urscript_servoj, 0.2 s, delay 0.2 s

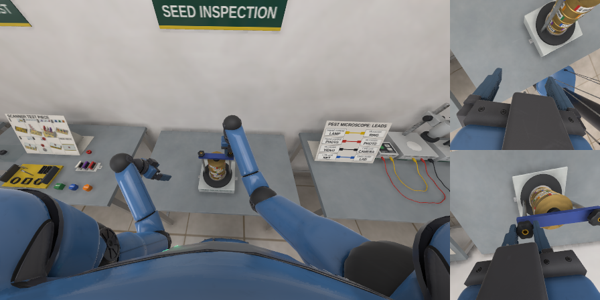R joints -25 31 84 -1 -114 -158, 562 4 1091, 3 0 -100, -5 100 0, 34. L joints 33 2 119 25 -111 -60, 441 347 1072, 33 -26 -91, -61 -79 1, 94. Torso joints 840. Base. Camera 104 5 1756, 58 4 -81, 6 -100 0
servoj([-0.4304, 0.5461, 1.4631, -0.0093, -1.9841, -2.7602]) # right
rq_move(163) # right
servoj([0.5825, 0.0420, 2.0696, 0.4383, -1.9325, -1.0435]) # left
rq_move(0) # left
set_torso([0.840])
set_base([0.000, 0.000, 0.0000])

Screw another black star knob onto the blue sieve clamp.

servoj([-0.4183, 0.5806, 1.3951, 0.0023, -1.9752, -2.8118]) # right
rq_move(255) # right
set_base([0.000, 0.000, 0.0002])
